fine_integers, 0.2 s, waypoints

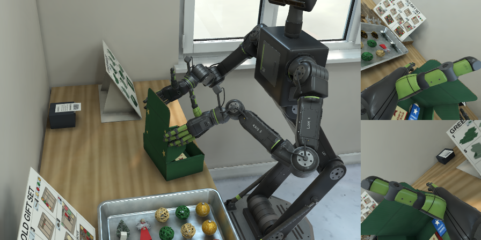R 529 10 1018, 40 86 -31, 84 -48 -26, 96, tips 122 2 32, 26 141 99, 6 141 114, -17 141 102, -33 112 97. L 510 145 1019, 58 -75 -32, -71 -66 26, 96, tips 122 -1 32, 26 -142 99, 6 -141 114, -17 -140 102, -38 -116 92. Base. Camera 802 1416 1791, -20 -84 -51, -98 22 2
52913,1042,101793,-18819,-8586,-11366,9600,12226,179,3212,2642,14125,9932,609,14099,11384,-1662,14074,10215,-3296,11167,9656,51014,14535,101878,20168,-6650,12673,9600,12201,-84,3183,2611,-14156,9925,563,-14081,11362,-1692,-14037,10215,-3843,-11644,9231,0,0,0

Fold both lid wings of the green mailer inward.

52259,2608,101770,-18853,-8472,-11407,9600,12171,38,3083,2658,14197,9866,587,14107,11328,-1676,14166,9963,-3291,11190,9638,50875,13325,101899,20056,-6772,12563,9564,12197,-23,3146,2606,-14150,9932,550,-14044,11357,-1696,-14109,10217,-3700,-11965,8920,1,-17,7
